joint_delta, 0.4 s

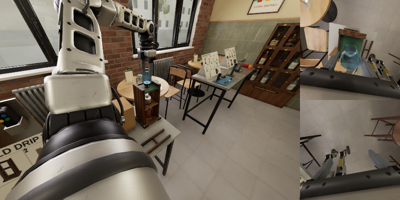R joints -14 119 19 127 115 -76 42, 324 -302 326, 0 0 -100, 0 -100 0, 110. L joints -9 131 -19 74 138 -78 161, 352 583 383, 0 0 -100, 11 -99 0, 64. Torso joints 479. Base. Head 60 35. Camera 84 76 589, 41 71 -58, 87 -50 0

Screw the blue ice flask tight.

L500499501500499499498490 B500500500 E500500
